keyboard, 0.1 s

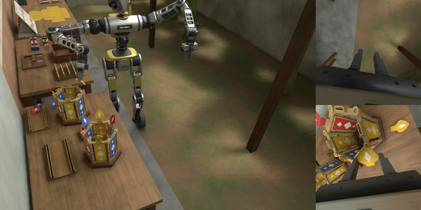R -492 985 1454, -13 91 -40, -11 39 92, 53. L 271 893 1663, 1 100 -1, 91 0 41, 30. Base. Camera 1233, 3 63 77, 100 -5 0

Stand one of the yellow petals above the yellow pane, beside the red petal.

R> r5 s7 q3 j1 x5
